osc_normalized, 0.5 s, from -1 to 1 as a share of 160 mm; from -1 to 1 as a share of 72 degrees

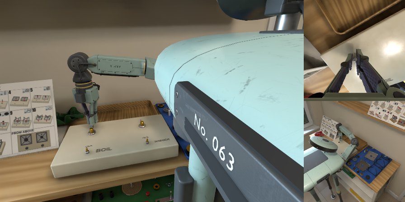R 579 406 103, 0 0 -100, -42 -91 0, 9. Base. Camera -74 233 443, 91 -13 -39, -15 -99 -4

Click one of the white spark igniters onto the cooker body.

[0.001, -0.001, -0.027, 0.000, 0.000, 0.000, 0.89, 0.000, 0.000, 0.000]
